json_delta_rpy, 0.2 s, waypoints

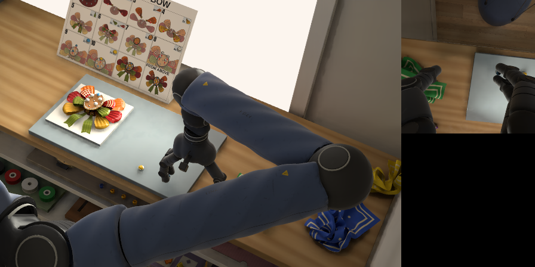R 554 -306 75, 0 -3 -100, -4 100 -3, 120, tips 0 -72 177, 15 71 178, -15 71 178. Camera -436 -730 1416, 63 27 -73, 47 -88 8

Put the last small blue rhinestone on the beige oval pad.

{"arm": {"position": {"x": 7.1, "y": 21.3, "z": 7.7}, "rotation": {"roll": 0.1, "pitch": 0.0, "yaw": 0.5}, "thumb": {"thumb_x": 0.0, "thumb_y": -0.1, "thumb_z": 0.0}, "index": {"index_x": 0.0, "index_y": 0.2, "index_z": -0.1}, "middle": {"middle_x": 0.0, "middle_y": 0.3, "middle_z": 0.0}}}
